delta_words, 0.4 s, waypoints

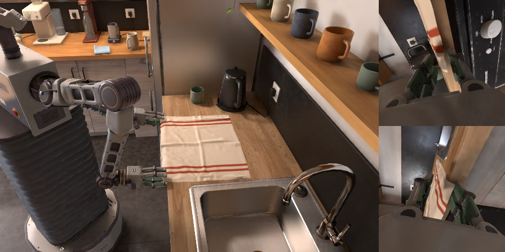R -111 884 786, 98 16 14, -16 99 -2, 48. L -156 898 1228, 97 22 11, -22 98 -2, 34. Camera 898, 1 61 79, 100 -1 0

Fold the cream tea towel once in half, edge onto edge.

R left 2 up 16 tipaway 0 L right 0
